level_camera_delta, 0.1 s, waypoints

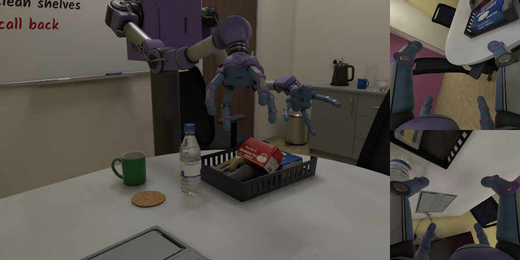R 128 197 899, 1 82 -58, 40 -53 -75, 166, tips 0 -92 179, 93 0 179, 0 93 179, -93 0 179. L 492 303 1398, 11 29 -95, -97 24 -4, 195, tips 0 110 179, 110 0 179, 0 -110 179, -110 0 179. Camera 456, 0 26 97, 100 2 0

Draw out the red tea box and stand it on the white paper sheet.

R531541555525492501499t500500500i500500500m500500500r500500500 L500500500500500500500
